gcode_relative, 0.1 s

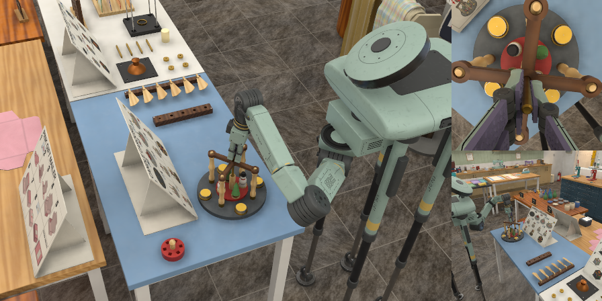R 547 -119 195, 10 -10 -99, -67 -74 1, 7. Base. Camera 1081 1018 1430, -29 -66 -70, -92 38 2

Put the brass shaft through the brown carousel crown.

G91 G1 X0.2 Y-0.3 Z-0.9 A0.0 B0.0 C0.0 S0.3
